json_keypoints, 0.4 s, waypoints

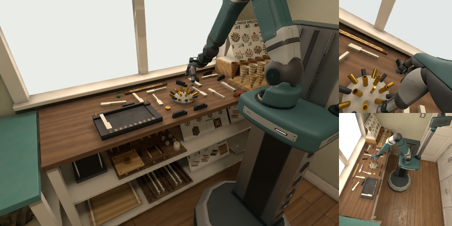R 84 -505 123, 19 -8 -98, -26 -97 3, 59, tips 15 -3 124, 15 97 125, 6 44 74. Base. Camera 714 364 574, -42 -73 -54, -87 50 0
{"arm": {"points": [61.2, -495.0, 240.3, 94.6, -466.8, 121.8, 74.3, -542.6, 124.1], "thumb": [14.9, -3.4, 124.4], "index": [14.6, 96.8, 125.4], "middle": [6.1, 43.5, 74.2]}, "base": [0.0, 0.0, 0.000]}

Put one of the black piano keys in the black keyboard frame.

{"arm": {"points": [-35.0, -593.7, 228.9, -14.0, -570.7, 106.6, -37.1, -645.3, 113.7], "thumb": [15.0, -3.3, 124.4], "index": [14.6, 97.0, 125.4], "middle": [6.1, 43.2, 74.6]}, "base": [-0.1, 0.0, 0.000]}
